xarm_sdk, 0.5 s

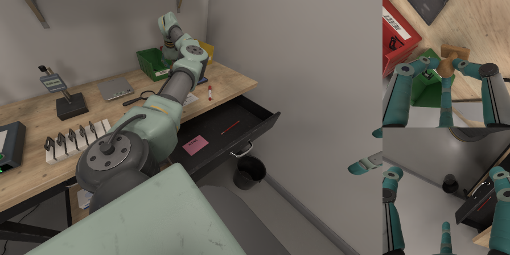R 447 -49 391, 0 0 -100, 0 100 0, 142, tips 0 -82 147, 71 41 147, -71 41 147. L 451 794 268, 18 38 -91, -18 -89 -41, 25, tips 0 20 146, 19 -11 146, -17 -10 146. Camera 72 68 618, 39 56 -73, 82 -58 0
right.set_servo_cartesian([446.5, -49.4, 391.3, -179.9, -0.1, 179.9])
right.set_gripper_position(850)
right.move_thumb(0.0, -81.8, 146.7)
right.move_index(70.7, 40.7, 146.7)
right.move_middle(-70.7, 40.7, 146.7)
left.set_servo_cartesian([451.2, 793.7, 268.3, -155.6, -5.3, -13.9])
left.set_gripper_position(149)
left.move_thumb(0.0, 19.8, 145.8)
left.move_index(18.6, -11.0, 145.8)
left.move_middle(-17.4, -9.8, 145.5)

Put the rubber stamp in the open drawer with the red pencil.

right.set_servo_cartesian([446.6, -49.3, 391.3, -180.0, 0.0, 179.9])
left.set_servo_cartesian([477.5, 756.4, 269.0, -155.7, -5.3, -18.0])
left.set_gripper_position(61)
left.move_thumb(0.0, 10.3, 141.7)
left.move_index(5.8, -2.9, 139.4)
left.move_middle(-6.5, -3.7, 140.0)
